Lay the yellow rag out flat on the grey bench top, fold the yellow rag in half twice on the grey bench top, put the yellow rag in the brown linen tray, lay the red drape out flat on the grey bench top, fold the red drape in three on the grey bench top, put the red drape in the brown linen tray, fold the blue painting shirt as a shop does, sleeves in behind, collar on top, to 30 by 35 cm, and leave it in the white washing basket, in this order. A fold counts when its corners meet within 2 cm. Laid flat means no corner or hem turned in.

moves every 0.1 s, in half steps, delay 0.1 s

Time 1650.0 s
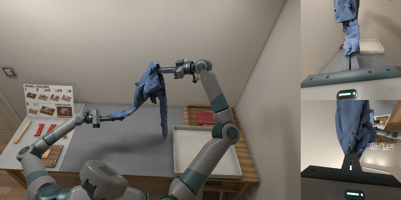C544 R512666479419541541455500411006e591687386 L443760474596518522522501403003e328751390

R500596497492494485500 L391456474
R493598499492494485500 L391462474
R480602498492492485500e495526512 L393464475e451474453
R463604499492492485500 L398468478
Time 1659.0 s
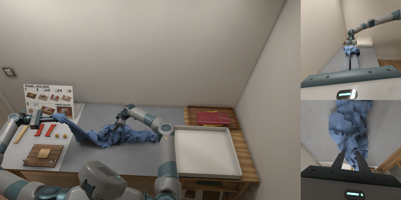C544 R434803483450587507487500401054e526732418 L358746459596517522522500402003e302735359

R534412493506498497500
R544396494507496495500
R551392492507496495500
R566410490507494495500
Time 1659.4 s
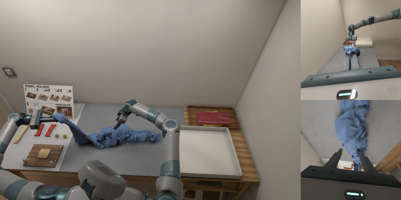C544 R439790483452587509488504401070e533723418 L358746459596517522522500402003e302735359

R581432485508494494500
R598460484507496493500
R608478482505496494500
R614490482504498496500
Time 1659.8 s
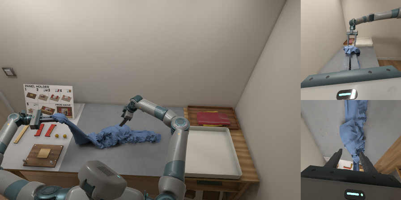C544 R452779481455588512491509401070e545714416 L358746459596517522522500402003e302735359

R617494482504498496500
R618494480504498496500
R619494479
R619496482503498497500e582494461
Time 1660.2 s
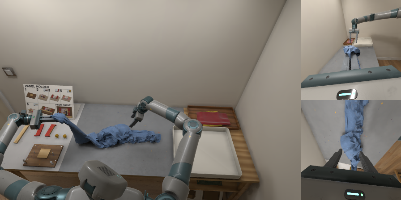C544 R473778478457589514492512401070e564713409 L358746459596517522522500402003e302735359

R620500484503498497500
R620502484
R617504484500500497500
R597504485
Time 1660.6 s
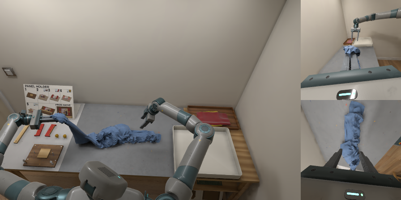C544 R490779476458589515493513401070e574712403 L358746459596517522522500402003e302736359

R570502488501500499500
R539500492
hold
hold
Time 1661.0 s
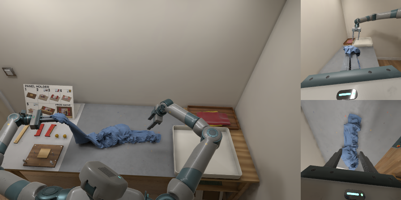C544 R501779474459590515493514401070e583713398 L358746459596517522522500402003e302736359

hold
hold
hold
R503498497
hold
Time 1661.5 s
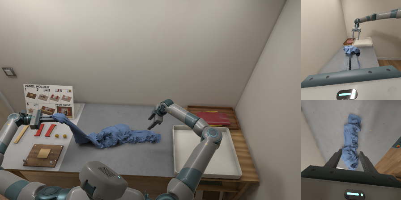C544 R501779474459590515493514401070e583713398 L358746459596517522522500402003e302736359

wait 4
R514512502498500496491
R529528507495500490500
R552552512492500485500
R569572517491500481500
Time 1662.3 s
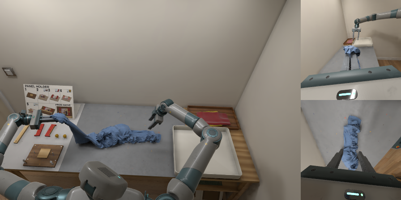C544 R503781475461591514494513401061e583713398 L358746459596517522522500402003e302736359

R577588516489500479500
R573596515488500478500
R560602514489500479500
R546608515491500481500e450540528
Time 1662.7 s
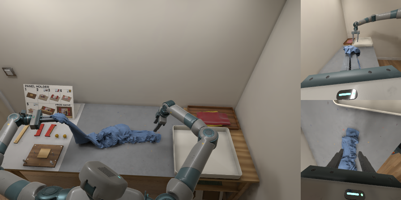C544 R514794478470595509495507400061e579718400 L358746459596517522522500402003e302736359

R532614513492500482500
R522618509494500483500
R514620502495498485500
R510612501495500487500
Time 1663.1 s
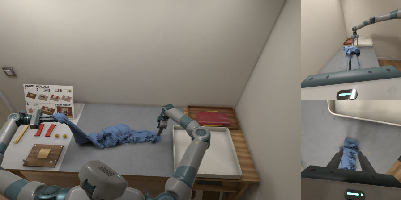C544 R520812480480598503496502400061e572725405 L358746459596517522522500402003e302735359

R507590498
R504566498500500494500
R504536498
R503516497
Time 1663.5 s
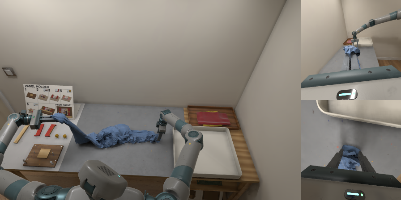C544 R521830481486599500496500400061e564734407 L358747459596517522522500402003e302735359

hold
R503500497500500500500
hold
hold
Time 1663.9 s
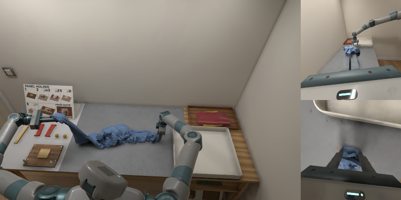C544 R521831481486599500496500400061e564735407 L358746459596517522522500402003e302735359

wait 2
R500500497
R500504497
R500506497
R501506499
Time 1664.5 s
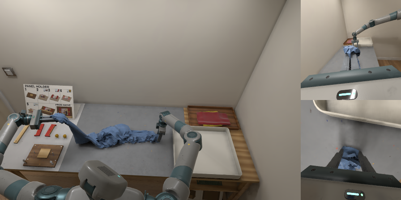C544 R521831481486599500496500400061e564735407 L358746459596517522522500402003e302735359

R501506499
R500506497
R500508497
R500508497
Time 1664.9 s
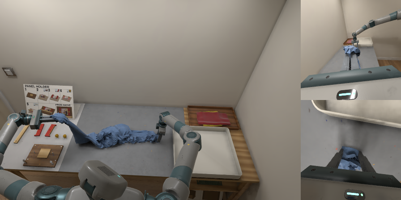C544 R521833481486599500496500400061e563736407 L358746459596517522522500402003e302735359

hold
hold
hold
R500504497500500500490
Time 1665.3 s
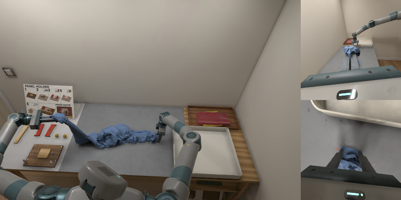C544 R521833481486599501496500400061e563736407 L358746459596517522522500402003e302735359

R500504497500500500490
R501504496499500501493
hold
hold
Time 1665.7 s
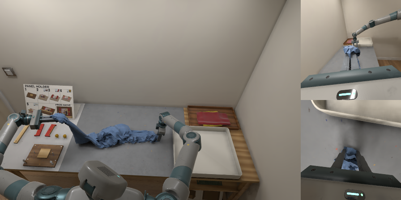C544 R521833481486599501496500400044e563736407 L358746459596517522522500402003e302735359

hold
hold
hold
R501506496500500500490
R501506496499500499490
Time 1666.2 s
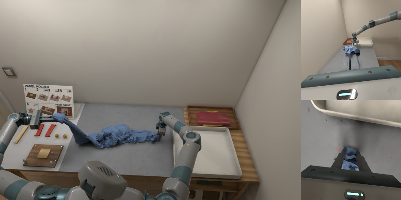C544 R521833481486599501496500400040e563736407 L358746459596517522522500402003e302735359

R501504496499500499490
R501504496499500499493
hold
hold
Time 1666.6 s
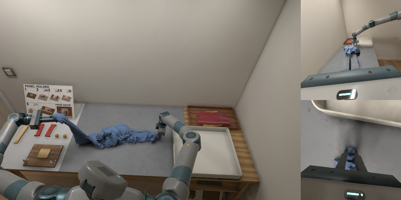C544 R521833481487599501496500400028e563736407 L358746459596517522522500402003e302735359

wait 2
R501506496499500501490
R501504496499500501490
R500504494499500501494
hold
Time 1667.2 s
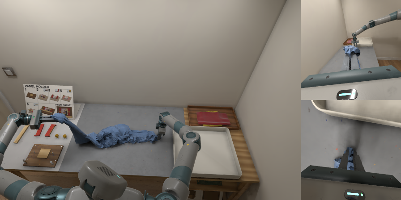C544 R521833481486599501496500400012e563736407 L358746459596517522522500402003e302735359

hold
R501506496
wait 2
R501506496500500500494
R501506496500500500494
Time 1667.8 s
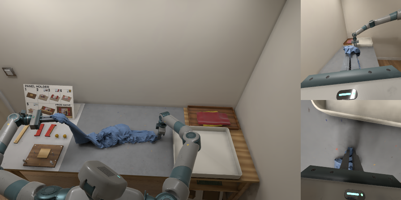C544 R521833481486599500496500400010e563736407 L358746459596517522522500402003e302735359

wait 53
R501498499
hold
hold
hold
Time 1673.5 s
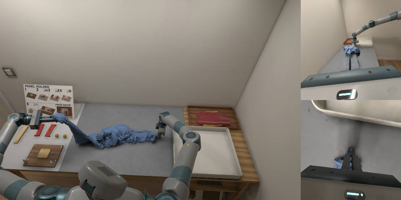C544 R521833481486599500496500400007e563736407 L358746459596517522522500402003e302735359

hold
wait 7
R501482496500500503500 L501494499
R501464493502500507500 L501488499
R505428494504502514500 L501480499500498500500
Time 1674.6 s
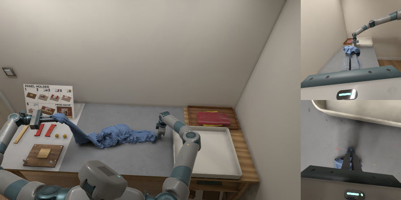C544 R521832481486599500496500400007e564735407 L358746459596517522522500402003e302734359

R510398492505504518500 L503474500
R511376494505506521500 L504468501500496500500
R511368494505506524500 L504466504
R512364492504508528500 L500462506500496500500
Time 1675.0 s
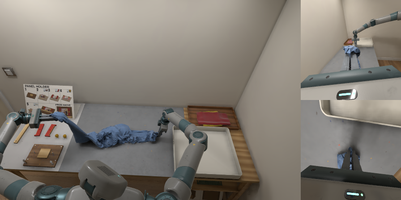C544 R522816480477597504493502400007e575727402 L359743460596517523523500403003e301733359

R517360494506508532500 L498458509500494500500
R522360490506510535500 L495452509500492500500
R526364489505510537500 L495444509500492500500
R528366487503512538500e557474455 L491440510500490500500
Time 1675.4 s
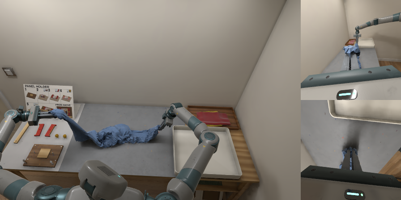C544 R524794480461592509488504401007e587721395 L358736462595518526526500404003e301731359

R529366489505512539500 L486436512500490500500
R532368491505514539500 L481434512501490499500
R536370493503514538500 L478434512501488499500
R536368493502514537500 L477432514501488499500
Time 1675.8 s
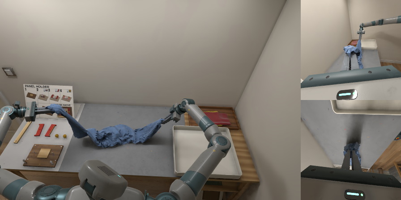C544 R529773478443581514480503402007e596718386 L355726464594518531531500405003e301728359

R538364494503514535500 L477430514500488500500
R541366491504514531500 L478428512500488500500
R545368489506516527500e531472463 L478430512500486500500e502488507
R550370489505516524500 L476428511501486499500e500480508
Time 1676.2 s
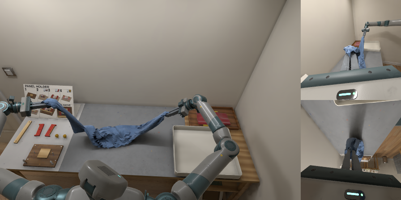C544 R534754478432570520473501404007e601716381 L352717466592518536537500407003e300725359

R556372489505518524500 L476426511501486499500
R560372487507518522500 L475424510501486499500
R564374486510518522500 L474426511500484500500
R567372485510520522500 L471426511500484500500
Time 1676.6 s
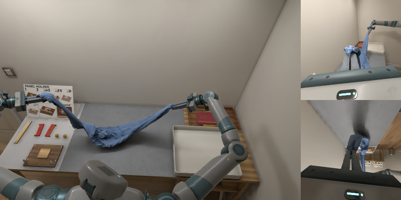C544 R544731476425559530462500407007e608710372 L347704469588517544544500410003e300721360

R570372485510520522500 L468424511500484500500
R572374487512522522500 L464422510500482500500
R574380487512522522500 L460422512500482500500
R577384484512524522500 L460420512501482499500
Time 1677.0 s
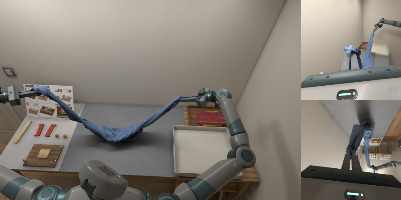C544 R555711474423548542452500412006e612707364 L342692471584518551552500415003e301717361

R578386482514522521500 L461422510503482500500
R566406484512520516500 L468436506503484500500
R548430489509514511500 L475452504501488499500
R525460493505508507500 L485472502
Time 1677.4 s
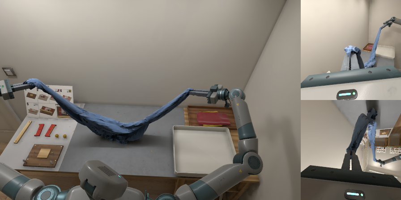C544 R567694472424537554442500419006e616705357 L336681473579518559560500420003e301713363

R511480497
L497494500
hold
hold
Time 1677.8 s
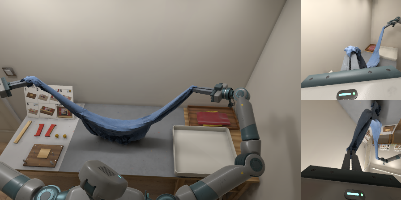C544 R569691472425535556440500420006e616705357 L334679474578517560561500421003e302712363

hold
hold
hold
L500496497
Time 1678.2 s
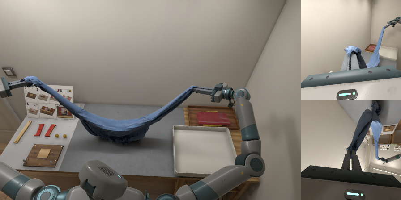C544 R569691472425534556440500420006e616705357 L334679474578517560561500421003e302712363

hold
hold
hold
hold
